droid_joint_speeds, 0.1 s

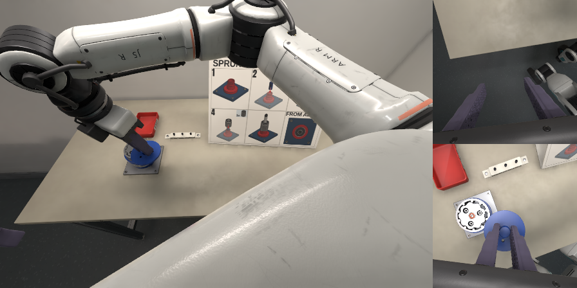R joints 99 3 -93 84 -88 98 -43, 447 13 146, 10 -17 -98, -83 -55 1, 21. L joints 116 70 -104 123 -77 94 24, 362 300 173, 0 0 -100, -48 -88 0, 75. Torso joints 381. Base. Head -30 53. Camera 134 -37 492, 52 -30 -80, -50 -86 0

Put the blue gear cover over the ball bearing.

[-0.17, -0.46, -0.12, -1.17, -0.16, -0.16, -0.70, 1.00, 0.00, 0.00, 0.00, 0.01, 0.00, 0.00, 0.01, 0.42, 0.000, 0.000, 0.000, 0.00, 0.00, 0.00]
